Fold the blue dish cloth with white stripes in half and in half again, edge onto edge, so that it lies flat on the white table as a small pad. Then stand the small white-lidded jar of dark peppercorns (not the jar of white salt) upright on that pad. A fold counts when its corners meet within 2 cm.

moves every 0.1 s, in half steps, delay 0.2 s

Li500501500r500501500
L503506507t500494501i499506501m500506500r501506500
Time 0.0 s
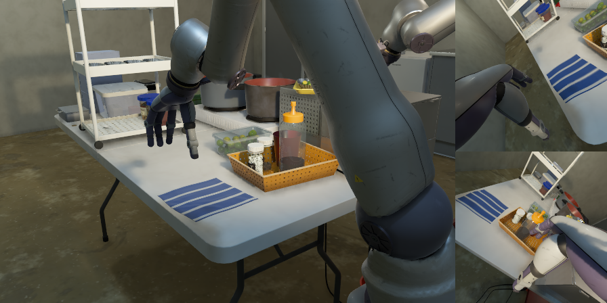C518 R581555496500600500439500580106t516488636i528615637m506616638r482616634 L473563456500600499561499421105t516512636i528385637m505384638r482384634

L508518520t500489501i499511501m500512500r501512500
L513532538500498500500t500488501i499513500m500512500r501512500
L517542550t500488500i499511500m500512500r501512500
L523554563500496500500t500489500i499510500m500512500r501512500
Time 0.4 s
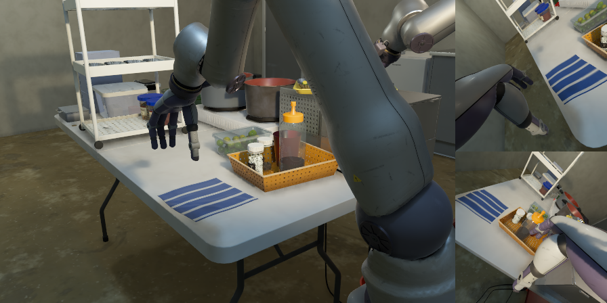C518 R581555496500600501439500580106t516488636i528615637m506616638r482616634 L474566459500600499561499421093t517504637i528394638m506393638r483393634

L526562573t500489500i499512500m500512500r501512500
L529566579503496499500t500489500i499511500m500512500r501512500
L529566579503496499500t500490500i499511500m500512500r501512500
L529566579502496501500t500491500i499512500m500512500r501512500
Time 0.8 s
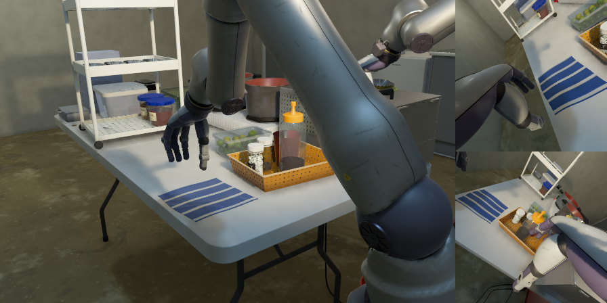C518 R581555496500600501439500580106t516488636i528615637m506616638r482616634 L479579473500600499563499423065t517490637i526409638m506408638r485408634

L529566579t500491500i499512500m500511500r501511500
L525558570503498499500t500490500i499506500m500505500r500506500
L522550561501496498500t500500499m500501500r500503500
L515538546t500492498i499507498m500504499
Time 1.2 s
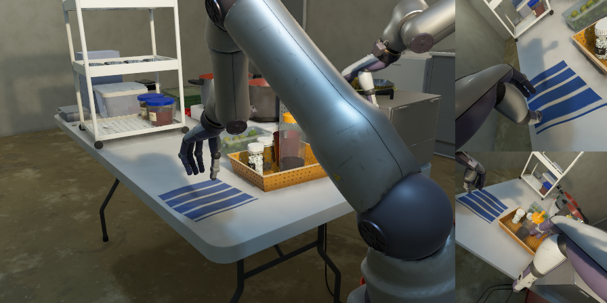C518 R581555496500600501439500580106t516488636i528615637m505616638r482616634 L485593491500600499565500424038t517478637i525423638m506423638r486423634

L512526532t500498500i500502500m500502500
L505512518t500494499i500504499m500502499
L503504507502500501500t501485497i499508498m500505499
Lt500499500i500499500m500501500
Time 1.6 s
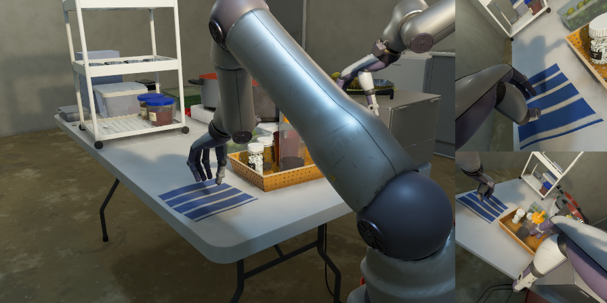C518 R581555496500600501439500580106t516488636i528615637m505616638r482616634 L489601500501600499567499425029t517472636i524427638m506425638r486424634

Lt500504502i500495501m500499501
Lt499508502m500497501
L501508496
L504520491
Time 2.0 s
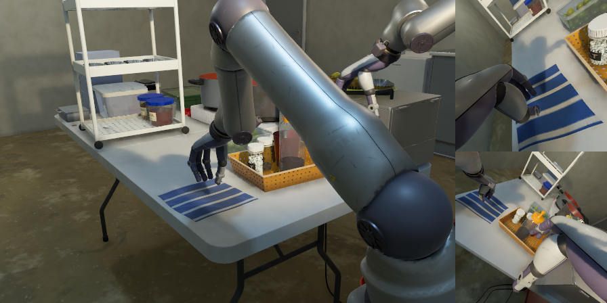C518 R581555496500600500439500580106t516488636i528615637m506616638r482616634 L489601500500600500567500425026t517470637i524427638m506426638r486424634

L507532486
L508538481
L504538486
L499532494
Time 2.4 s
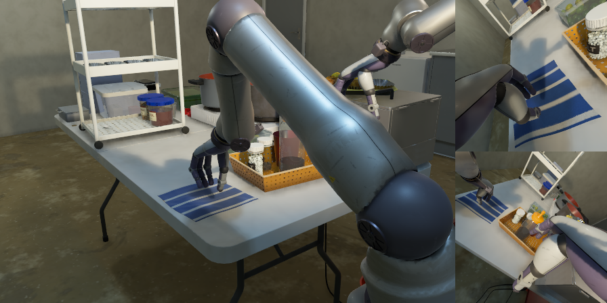C518 R581555496500600500439500580106t516488636i528615637m506616638r482616634 L490606498500600500567500425030t516472637i525425638m506425638r486424634

L496526502
L494520506
L492518509
L492516509
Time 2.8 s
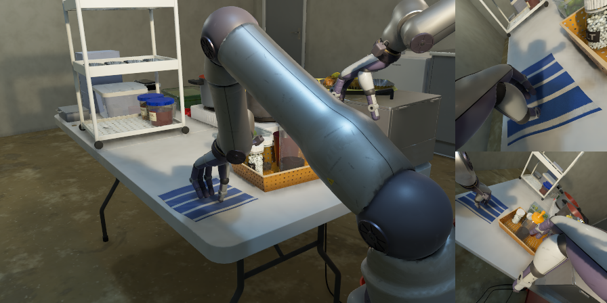C518 R581555496500600500439500580106t516488636i528615637m505616638r482616634 L490612497500600500567500425030t516472637i525425638m506425638r486424634

L494512506
hold
L500506500
Lt500499500
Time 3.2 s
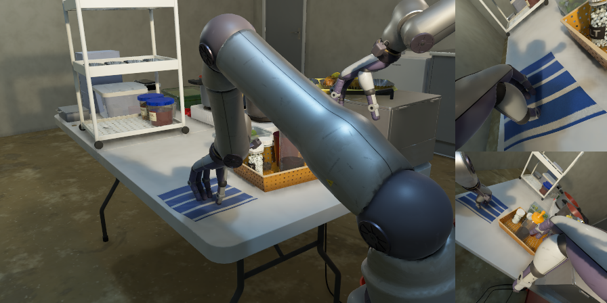C518 R581555496500600501439500580106t516488636i528615637m506616638r482616634 L488615498500600500567500425030t516473637i525426638m506426638r486424634

Lm500498500
L504506493
L511506483t500498500m500498501
L518506476
L523506470
L525506466t500502500
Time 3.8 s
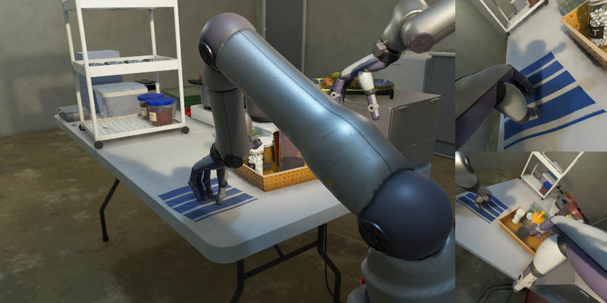C518 R581555496500600500439500580106t516488636i528615637m506616638r482616634 L489615497500600500567500426029t517470636i525425638m506425638r486424634

L527506467
L527506467t500503501m500501500
L525506466
L525506466
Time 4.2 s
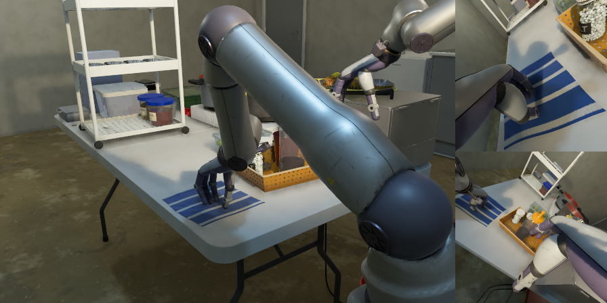C518 R581555496500600500439500580106t516488636i528615637m506616638r482616634 L494615491500600501567501426029t516470636i525425638m506424638r486424634

L525506466t500503501
L523506470t500504501
L519506475t500505501m500501500
L514506483
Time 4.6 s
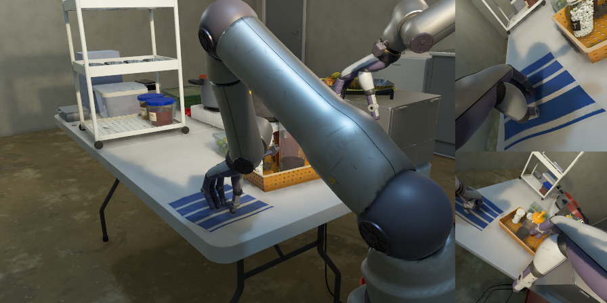C518 R581555496500600500439500580106t516488636i528615637m505616638r482616634 L499615484500600501567501426028t517470637i525425638m505425638r486424634

hold
Lt500505500
L504506498t500506500
hold
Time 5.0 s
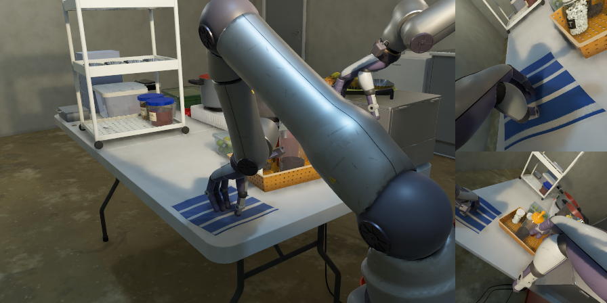C518 R581555496500600500439500580106t516488636i528615637m505616638r482616634 L501615481500600501567500426028t517470637i525425638m505426638r486424634

R496502499t500504501i500496501m500496500r500496500 L504502498t500508500i500496500m500496500r500497500
R483510501t500509501i499491501m500491500r501491500 L502486497t500509501m500494501r500496500
R466518501499500502500t500511501i499487500m500488500r501488500 L499470497m500493501
R448526502t500512500i499489500m500488500r501488500 L489460495t501500500m500497500
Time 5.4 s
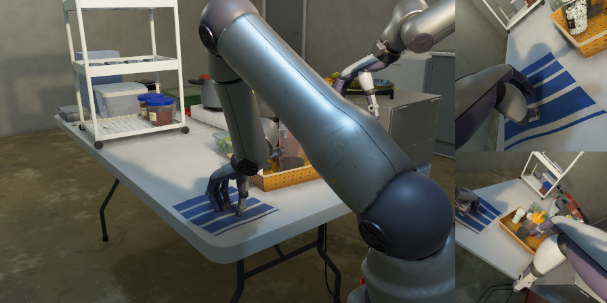C518 R581555496500600500439500580106t516489636i528614638m505615638r482615634 L502615481500600500567500426033t516475637i525424638m506425638r486424634

R433534503501500503500t500511500i499490500m500488500r501489500 L473458489499502502500t500496500m500500499
R418540503499500504500t500511500i499489500m500488500r501489500 L451466479499506504500
R410548502499500504500t500512500i499490500m500488500r501489500 L437476472501508506500t500497500m500501500
R407552503499500504500t500511500i499490500m500488500r501488500 L435482471502508504500
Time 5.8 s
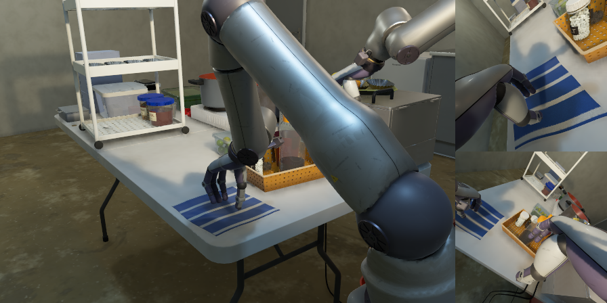C518 R570560497499600500439499580079t517504637i527599638m506600638r484600634 L499607479500600500566500425042t517479637i525421638m505420638r486420634

R410556505501500506500t500510500i499489500m500488500r501488500 L445486475501508503500
R415560505501500506500t500509500i499494500m500495500r500495500 L459492482501506503500
R417564505499500504500t500502500i499494500m500495500r500495500 L472494488501504503500
R420566504499500504500t500503500 L487496494
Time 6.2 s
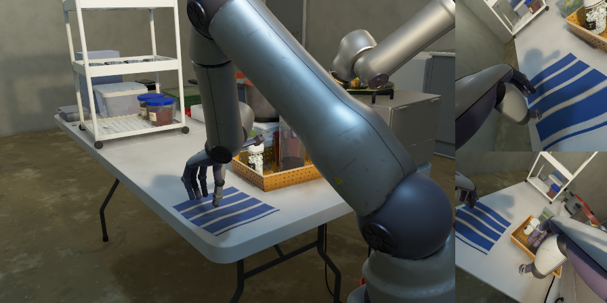C518 R550572497496600499439498580051t517517637i526585638m505584638r485585634 L486603473497600501561503421039t517477637i525421638m505421638r486420634

R423570504t500503499i500496499
R425570505501500506500t500500499i500499500
R427566504t500501500
R439556505
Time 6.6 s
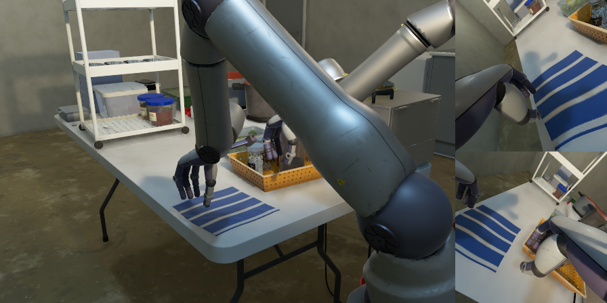C518 R532587498494600499440498580040t517522637i525579638m506579638r486580634 L482602472495600501560504420039t517477637i525421638m506421638r486420634

R450546503501500503500
R464532503499502504500t500501500
R476518503
R489508502
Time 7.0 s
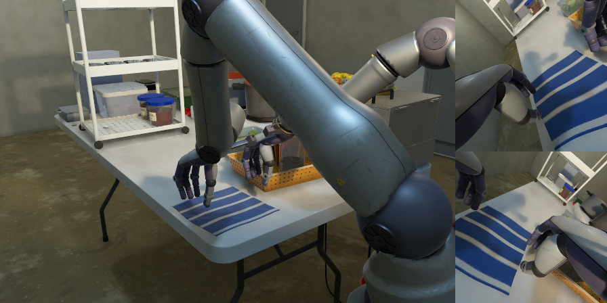C518 R519600498492600498440496580040t517523637i525579638m505579638r486580634 L482602472495600501560504420039t517477637i525421638m506421638r486420634

hold
hold
hold
hold
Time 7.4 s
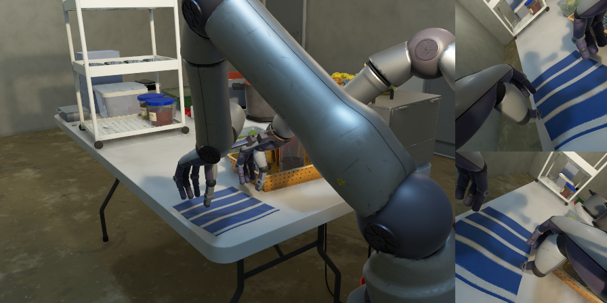C518 R516603499491600498440496580039t517523637i525579638m506579638r486580634 L482602472495600501560504420039t517477637i525421638m505421638r486420634

R499510504 L498514503
R501522510500498500500 L497526505
R500530514 L496536507
R500530514 L494538508
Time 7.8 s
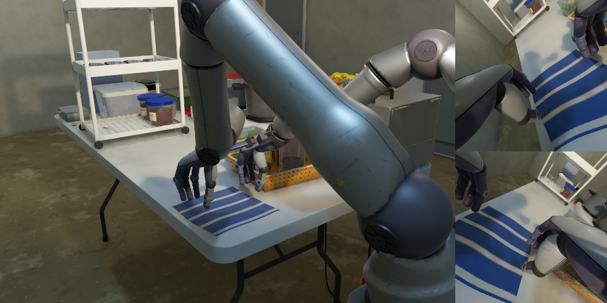C518 R516604499491600498440496580039t517523637i525579638m506579638r486580634 L482604472495600501560504420039t517477637i525421638m505421638r486420634

R497526512 L494534508
R494520508 L493524507500498500500
R494518508 L492520509
R493516510 L493520510
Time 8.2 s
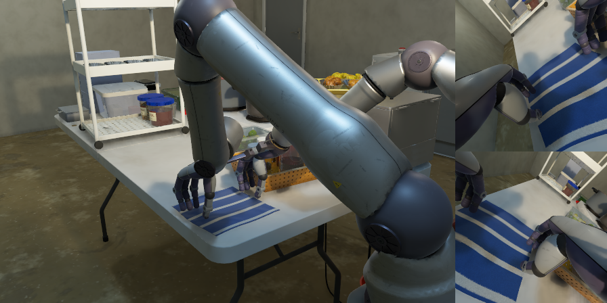C518 R515610502491600498439496579039t517523637i525579638m505579638r486580634 L481611474496600501560503420039t517477637i525421638m506421638r486420634

R493516510 L493516510
R492514509 L494514508
L497512505
hold
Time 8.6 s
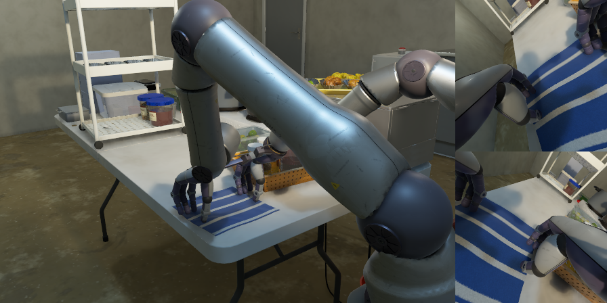C518 R514613504491600498439496579039t517523637i525579638m505579638r486580634 L479614476496600501561503421041t517478637i525421638m505421638r486420634

Lt500496499
Lt500495499
R499508502t500503500i500495500m500497500r500497500 Lt500494499i500503500m500503500r500503500
R499510502t500505500i499493500m500495500r501494500 Lt500494500i500505500m500505500r500506500
Ri499493500m500495500 Lm500505500
